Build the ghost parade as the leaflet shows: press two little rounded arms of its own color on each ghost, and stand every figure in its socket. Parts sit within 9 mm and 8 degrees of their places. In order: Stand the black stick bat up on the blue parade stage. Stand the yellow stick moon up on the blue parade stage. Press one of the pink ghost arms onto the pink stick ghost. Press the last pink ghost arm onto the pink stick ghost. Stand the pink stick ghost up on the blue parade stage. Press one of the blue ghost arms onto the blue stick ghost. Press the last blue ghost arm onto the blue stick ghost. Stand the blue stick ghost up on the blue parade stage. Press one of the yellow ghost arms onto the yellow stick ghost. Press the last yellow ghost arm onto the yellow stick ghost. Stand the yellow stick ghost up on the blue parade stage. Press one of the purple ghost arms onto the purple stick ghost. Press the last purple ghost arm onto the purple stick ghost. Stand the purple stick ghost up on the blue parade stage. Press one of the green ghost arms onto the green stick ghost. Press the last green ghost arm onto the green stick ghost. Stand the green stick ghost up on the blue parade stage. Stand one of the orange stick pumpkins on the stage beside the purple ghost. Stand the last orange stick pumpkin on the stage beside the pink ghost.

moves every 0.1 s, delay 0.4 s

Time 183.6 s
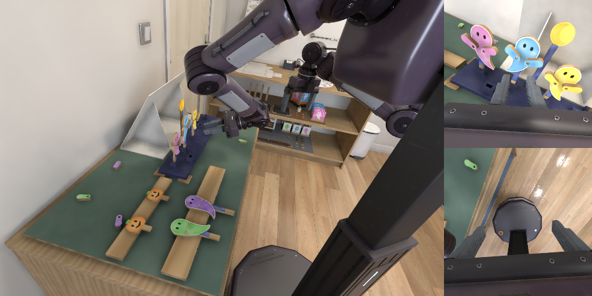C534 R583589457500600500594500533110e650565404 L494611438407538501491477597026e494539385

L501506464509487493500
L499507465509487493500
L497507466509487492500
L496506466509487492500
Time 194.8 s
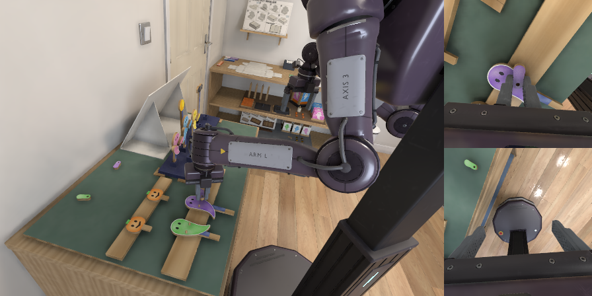C534 R583589457500600500594500533110e650565405 L498637376500600500598500521015e560554327

L501502499
L501502499
L500502500
L501502500
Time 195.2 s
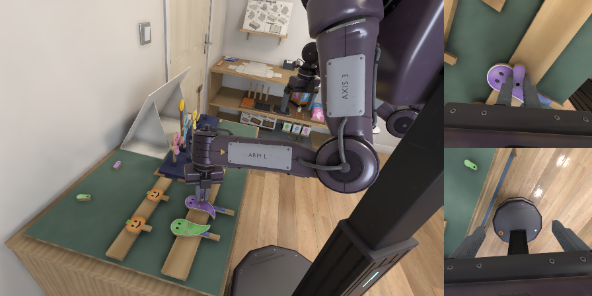C534 R583589457500600500594500533110e650565405 L498638375500600500598500521015e560554327

L501501500
L501501500
hold
L501502500
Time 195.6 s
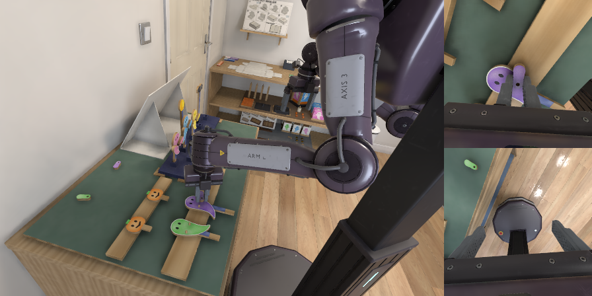C534 R583589457500600500594500533110e650565405 L498639375500600500598500521015e559554326

hold
L501499500
hold
hold
L501500499
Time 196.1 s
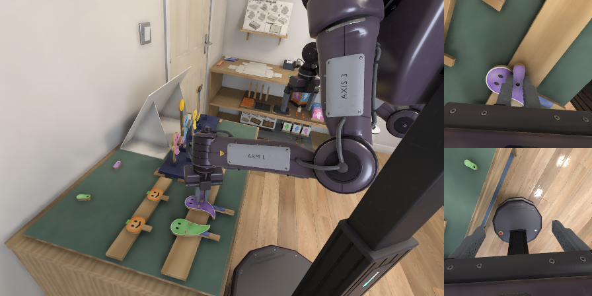C534 R583589457500600500594500533110e650565405 L498640375500600500598500521015e559554326

hold
hold
L501500500500500500514
L501500500500500500511
hold
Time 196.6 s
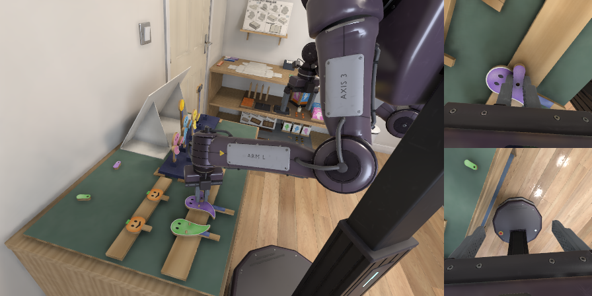C534 R583589457500600500594500533110e650565405 L498640376500600500598500521015e559554326

hold
hold
hold
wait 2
L502492499
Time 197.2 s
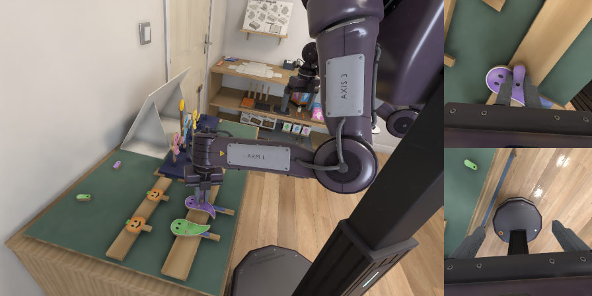C534 R583589457500600500594500533110e650565405 L498640376500600500598500521024e559554326

L501486499
L499485499501500501505
L495486499500500502500
L484483497500501505500
L471479497501503509500
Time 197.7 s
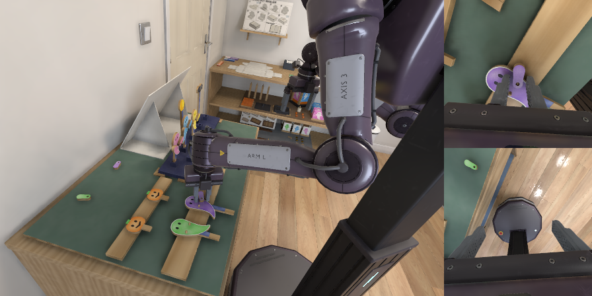C534 R583589457500600500594500533110e650565405 L498638375500600500598500521026e560554326

L460480497501503511497
L453482498501504512500
L450483501500504512500
L450483504500504511500
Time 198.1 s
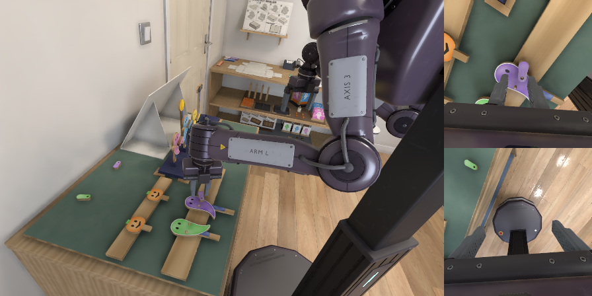C534 R583589457500600500594500533110e650565405 L494632375496600501598504521031e561554328

L451484508500504508500
L451485511499504506500
L453487516499504503500
L456488519499504500500
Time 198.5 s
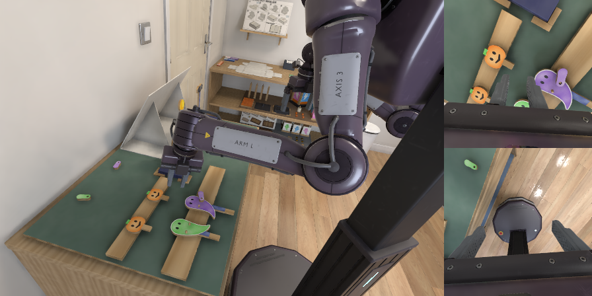C534 R583589457500600500594500533110e650565405 L474624376479598503597520515028e551553323

L459489523499504497500
L461490527498504495500
L463491530498504493500
L466493532498504492500
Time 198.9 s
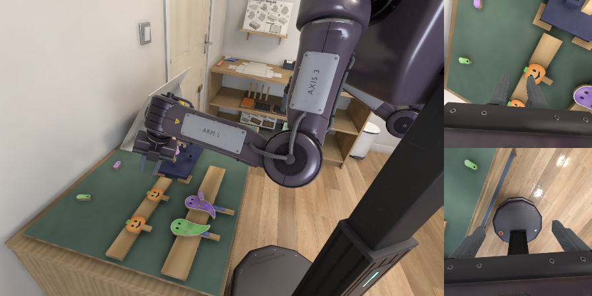C534 R583589457500600500594500533110e650565404 L453618382471596504595528509028e535555329

L468494534499503491500
L469494534499503490500
L473496530499503490500
L477499525499502492500
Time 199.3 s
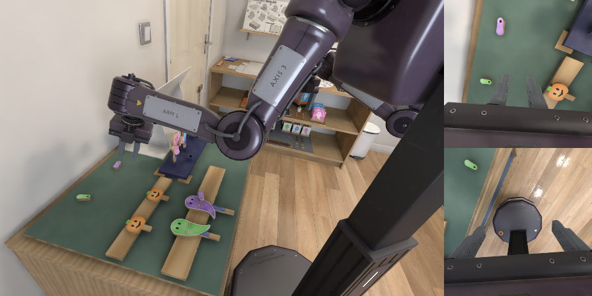C534 R583589457500600500594500533110e650565404 L435614394479598503598521502028e514556348

L485502517499502495500
L493503509500501497500
L499502503
hold
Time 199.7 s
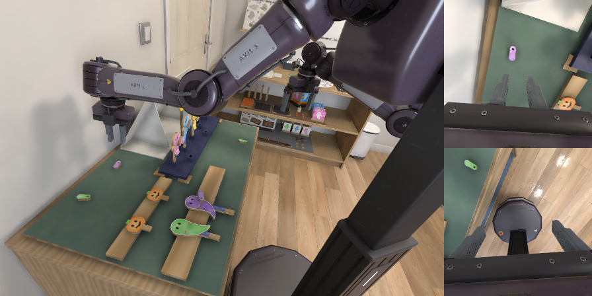C534 R583589458500600500594500533110e650565404 L421613410494600502600506497028e494543368

hold
hold
hold
hold
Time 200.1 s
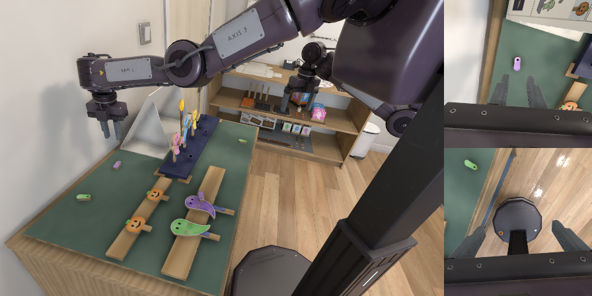C534 R583589458500600500594500533110e650565404 L416614415500600501600500495028e487534375

L503498500
hold
hold
hold
R501501499 L503500499e501503502
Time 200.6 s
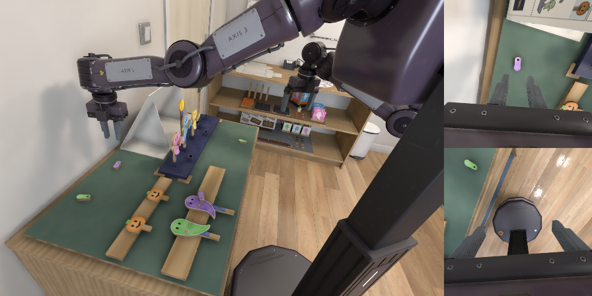C534 R583589457500600500594500533110e650565404 L416614415500600501600500495028e487534375

R501507499e498507501 L503506499e501508502
R502515500e498515501 L502514499e499514502
R502521500e499520501 L502520499e499518502
R501526500e500521501 L502524500e499519503
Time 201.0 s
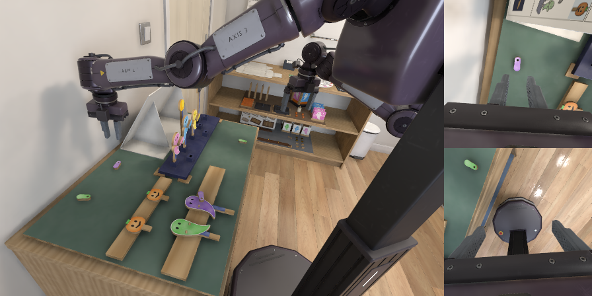C534 R583589457500600500594500533110e650565404 L417614415500600501600500495028e487534375

R501523499e499520501 L502522500e499518503
R502520499e499520501 L502519499e499518502
R502518499e498520501 L502517499e499518502
R502518499e498520502 L502517499e499519502
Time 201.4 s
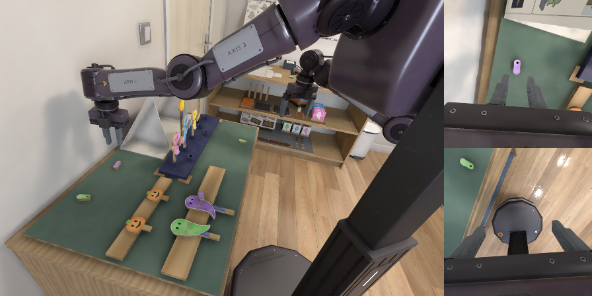C534 R583596458500600500594500533110e650571404 L417622415500600501600500495028e488541375

R501519499e498520502 L502518499e499519502
R501520500e497520502 L502519500e499518502
R501515500e496520502 L502514500e499519501
R501507500e496514503 L502506499e499513501
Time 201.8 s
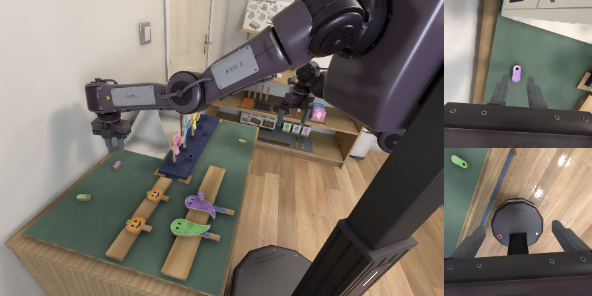C534 R583606457500600500594500533110e651580404 L417631415500600501600500495028e488549375

L502500499e499504501
hold
hold
hold
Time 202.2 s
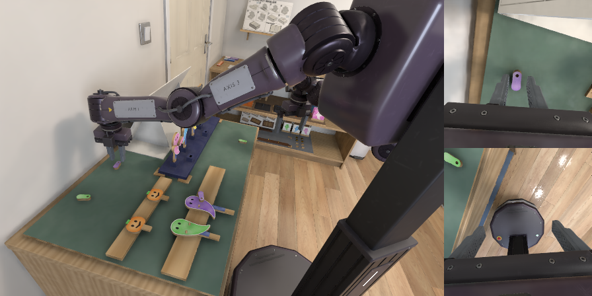C534 R583614457501600500594500533110e650589404 L417639416500600501600500495028e488558375

L502501499
L502502499
L501504499
L501506500500501500500
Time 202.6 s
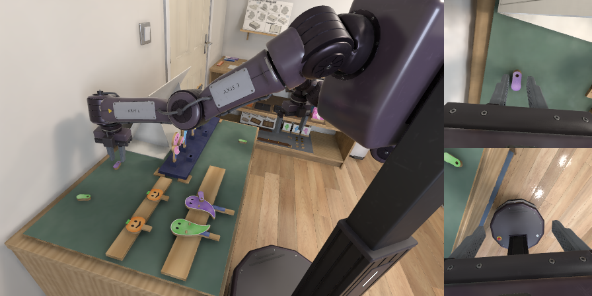C534 R583613457500600500594500533110e650590404 L417639415500600501600500495028e488560375

L501508500
L501507500
L501505499
L502503499
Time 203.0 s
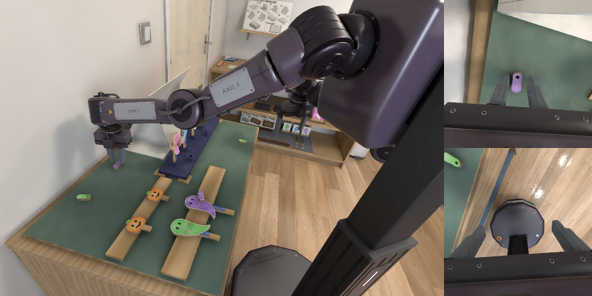C534 R583614458500600500594500533110e650590404 L417641415500600501600500495028e488560376

hold
hold
L502498499499500500472
hold
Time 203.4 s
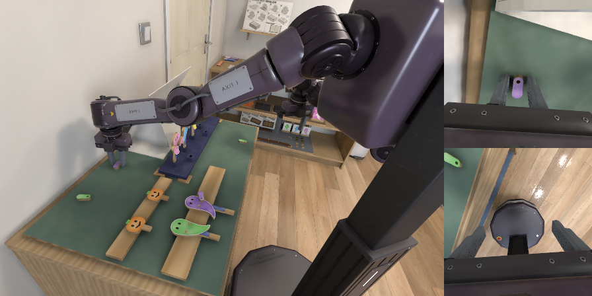C534 R583614458500600500594500533110e650590404 L416644416500600501600500494028e487558377

hold
hold
hold
hold
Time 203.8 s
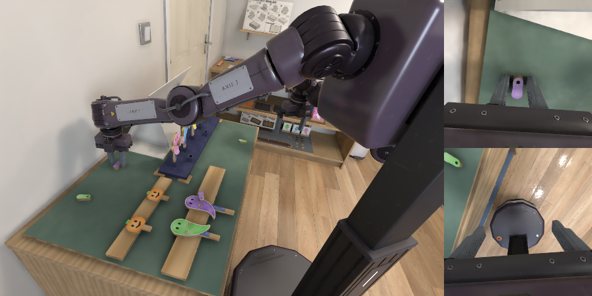C534 R583614457500600500594500533110e650590404 L416645416500600500600500494028e487558377

hold
hold
hold
hold
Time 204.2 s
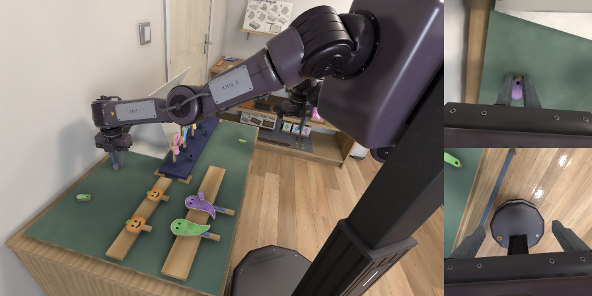C534 R583614458500600500594500533110e650590404 L416645416500600500600500494015e487558377

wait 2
R501497499 L502496498
R501492499e498492501 L502490499e500493500
R501484499e499483501 L502483499e500483501
R502478499e498478501 L503476499e499478501
R502474499e497479502 L503472499e499478499
R502476499e497480502 L502474499e499479500
R501478500e497480502 L502478499e499479501
R501481500e498480502 L503480500e499479502
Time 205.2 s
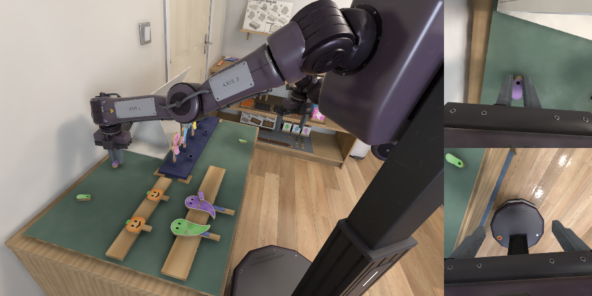C534 R583610457500600500594500533110e650586404 L416641415500600500600500494015e487555377

R501481500e498480501 L502479500e499478502
R502481499e498480501 L502479499e499478501
R502480499e499480501 L503479499e499479501
R501484499e499480501 L503483499e499478502
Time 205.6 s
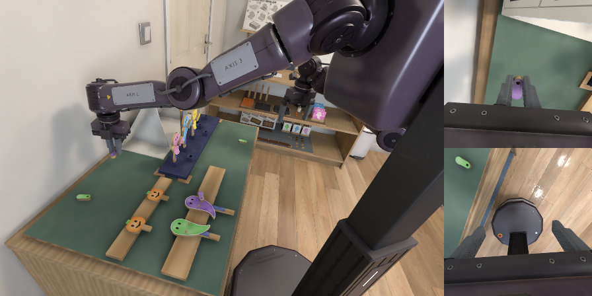C534 R583599457500600500594500533110e650577405 L416630415500600500600500494015e487546377

R501491499e500485500 L502490499e499482503
hold
hold
hold
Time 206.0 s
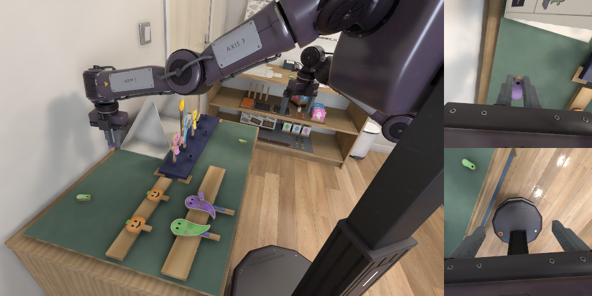C534 R583591457500600500594500533110e650569405 L416622415500600500600500494015e487538377

hold
L503497498
L505497495501501502500
L509497490501502503500
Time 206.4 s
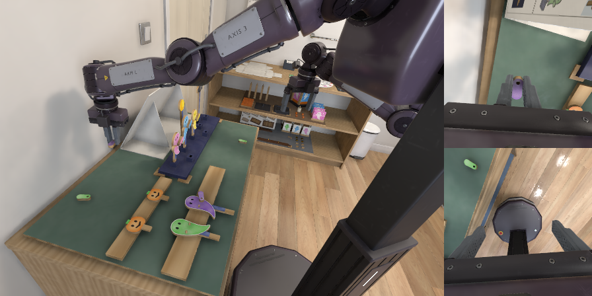C534 R583589457501600500594500533110e650565404 L416620415500600500600500494015e487534377

L517498482500503505500
L523498474500504507500
L529499467501506509500
L533500463501507510500
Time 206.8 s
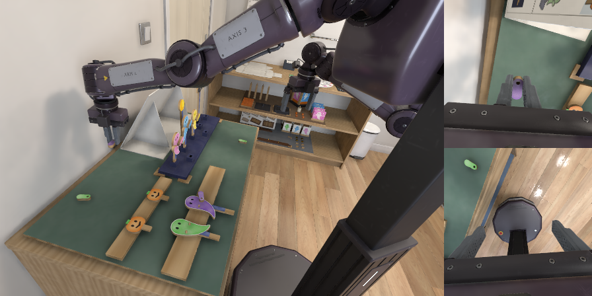C534 R583589457500600500594500533110e650565404 L416619415499600500600501494015e488535375

L535502461500507509500
L536503462499508509500
L537503465499508508500e542501449
L539502469499508506500
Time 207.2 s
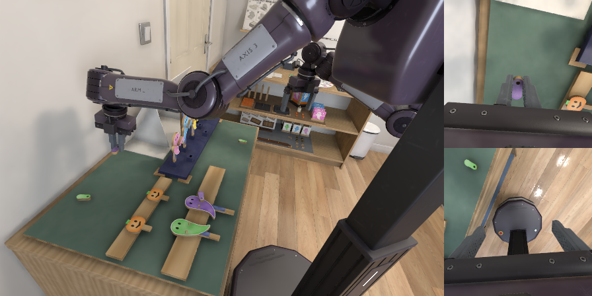C534 R583589457500600500594500533110e650565404 L425619404488599501598512487015e498547358

L541503471499508504500
L543504473498508502500
L545505477497508500500
L547507481497509497500
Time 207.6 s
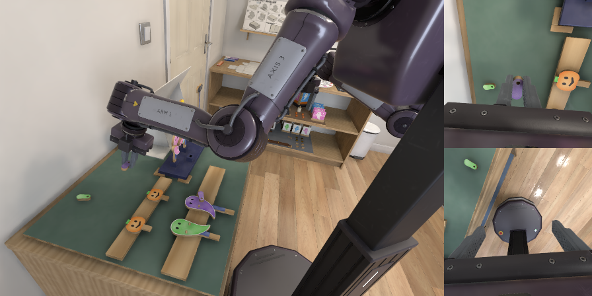C534 R583589457500600500594500533110e650565404 L440620387475597503594525476015e516551333

L549509486497509494500
L550510491497509491500
L552512494497509489500
L552514495498509488500
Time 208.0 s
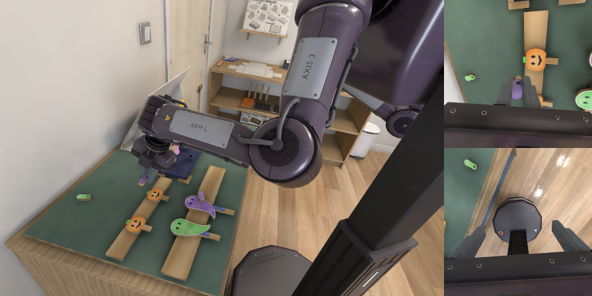C534 R583589457500600500594500533110e650565404 L458622374472596504589528464015e531545315

L547516497499508488500
L539517499499507489500
L525515500499504493500
L512512500499502497500e501505505
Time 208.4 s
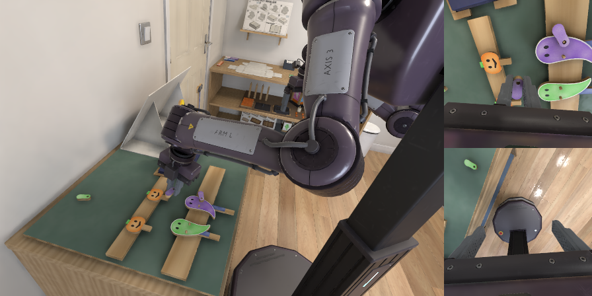C534 R583589457500600500594500533110e650565404 L479627369484599502586515450015e539541309

L505506500
hold
hold
hold
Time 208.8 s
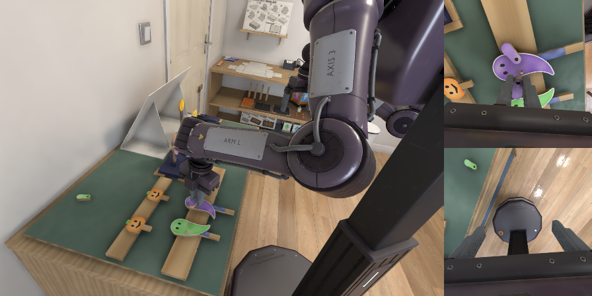C534 R583589457500600500594500533110e650565405 L496634368499600501581501442015e541541309

hold
L500500500
L499501500
hold
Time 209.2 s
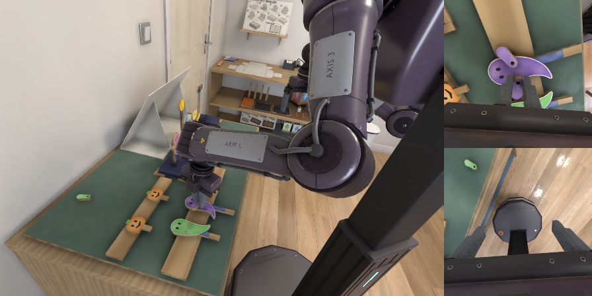C534 R583589457500600500594500533110e650565404 L497636368500600500581500441015e541542309

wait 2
L502499500500500499500
L502500500
L502501500
L502501500
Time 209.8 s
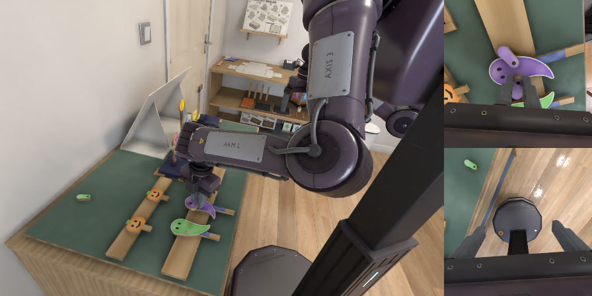C534 R583589457500600500594500533110e650565405 L496636368500600500581500441015e541542310

L502501500
L502501500
L502501500
L501501500
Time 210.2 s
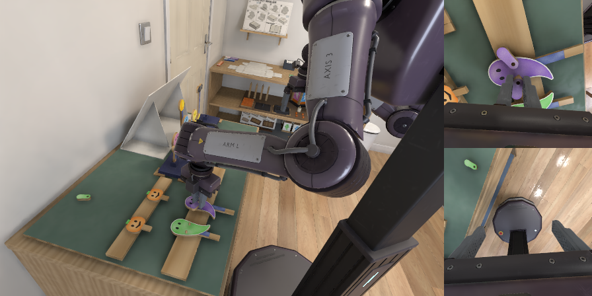C534 R583589457500600500594500533110e650565404 L497637368501600500581499441015e541542310

L501501500
L501501499
L501501499
L501501500
